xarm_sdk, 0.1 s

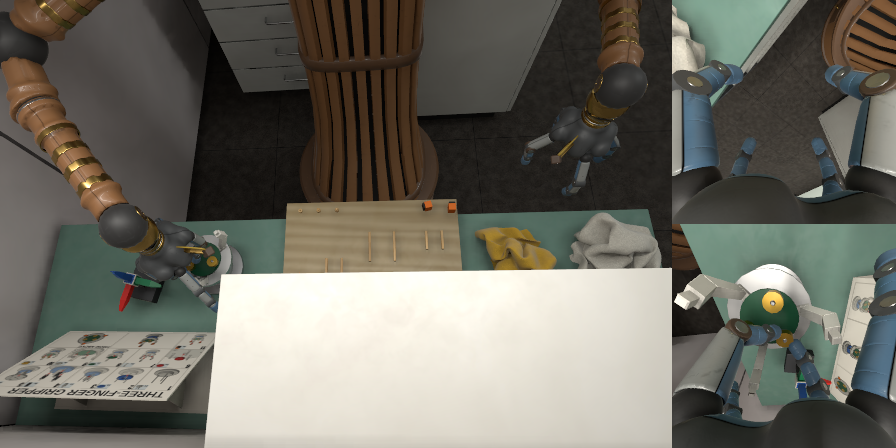R 602 -417 134, 0 -1 -100, 63 -78 0, 17, tips 0 -19 177, 136 0 165, 5 18 177, -136 0 165. L 340 499 109, 0 0 -100, -1 -100 0, 150, tips 0 85 179, 85 0 179, 0 -84 179, -84 0 179. Base. Camera 861 50 1125, -33 -10 -94, -1 99 -10
right.set_servo_cartesian([602.5, -417.5, 133.9, 179.8, 0.3, 38.8])
right.set_gripper_position(75)
right.move_thumb(0.0, -18.7, 177.2)
right.move_index(136.2, 0.1, 165.2)
right.move_middle(5.0, 18.2, 177.0)
right.move_ring(-136.2, -0.1, 165.2)
left.set_servo_cartesian([340.4, 498.9, 109.3, 180.0, 0.0, -0.4])
left.set_gripper_position(651)
left.move_thumb(0.0, 84.9, 179.1)
left.move_index(84.6, 0.4, 179.2)
left.move_middle(0.1, -84.4, 179.4)
left.move_ring(-84.4, 0.0, 179.2)
base.move(0.0, 0.0, 0.0)

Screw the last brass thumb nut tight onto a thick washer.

right.set_servo_cartesian([603.2, -416.6, 135.3, 179.7, -0.2, 18.8])
right.set_gripper_position(9)
right.move_thumb(0.0, -0.2, 165.2)
right.move_index(128.2, 0.1, 170.2)
right.move_middle(-2.0, -9.8, 158.0)
right.move_ring(-128.2, -0.1, 170.1)
left.set_servo_cartesian([340.4, 499.0, 109.2, 180.0, 0.0, -0.4])
left.set_gripper_position(653)
left.move_thumb(0.0, 85.1, 179.1)
left.move_index(84.5, 0.3, 179.2)
left.move_middle(0.1, -84.7, 179.4)
left.move_ring(-84.7, 0.0, 179.2)
